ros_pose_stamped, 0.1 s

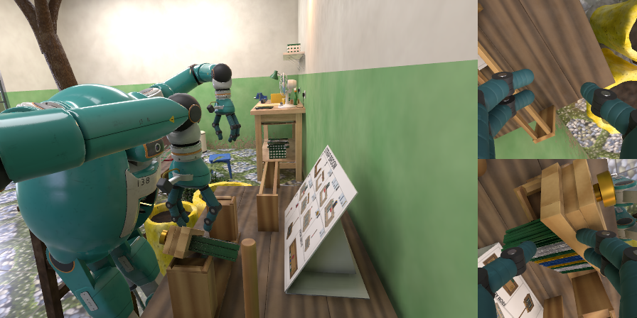R 373 -223 216, -1 6 -100, -97 24 3, 43, tips 0 -30 145, 12 26 148, -12 35 148. L 314 298 291, 0 0 -100, -86 51 0, 46, tips 0 32 145, 12 -31 146, -12 -31 146. Base. Camera 589 -725 504, -21 94 -28, 98 20 -6
right_pose: {position: {x: 0.3734, y: -0.2229, z: 0.2158}, orientation: {x: -0.615, y: 0.788, z: 0.028, w: 0.013}}
right_gripper: {position: 0.0431}
right_thumb: {thumb_x: 0.0000, thumb_y: -0.0296, thumb_z: 0.1454}
right_index: {index_x: 0.0115, index_y: 0.0263, index_z: 0.1479}
right_middle: {middle_x: -0.0115, middle_y: 0.0350, middle_z: 0.1483}
left_pose: {position: {x: 0.3144, y: 0.2981, z: 0.2909}, orientation: {x: -0.497, y: 0.868, z: -0.002, w: 0.001}}
left_gripper: {position: 0.0458}
left_thumb: {thumb_x: 0.0000, thumb_y: 0.0320, thumb_z: 0.1451}
left_index: {index_x: 0.0115, index_y: -0.0309, index_z: 0.1464}
left_middle: {middle_x: -0.0115, middle_y: -0.0310, middle_z: 0.1461}
base: {forward: 0.0000, left: 0.0000, turn_left: 0.000}

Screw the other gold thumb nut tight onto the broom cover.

right_pose: {position: {x: 0.3732, y: -0.2290, z: 0.2109}, orientation: {x: -0.620, y: 0.785, z: 0.018, w: 0.011}}
right_gripper: {position: 0.0404}
right_thumb: {thumb_x: 0.0000, thumb_y: -0.0295, thumb_z: 0.1451}
right_index: {index_x: 0.0115, index_y: 0.0273, index_z: 0.1460}
right_middle: {middle_x: -0.0115, middle_y: 0.0280, middle_z: 0.1463}
left_pose: {position: {x: 0.3149, y: 0.2968, z: 0.2908}, orientation: {x: -0.497, y: 0.868, z: -0.001, w: 0.001}}
left_gripper: {position: 0.0460}
left_thumb: {thumb_x: 0.0000, thumb_y: 0.0321, thumb_z: 0.1450}
left_index: {index_x: 0.0115, index_y: -0.0316, index_z: 0.1463}
left_middle: {middle_x: -0.0115, middle_y: -0.0311, middle_z: 0.1461}
base: {forward: -0.0001, left: 0.0004, turn_left: 0.000}
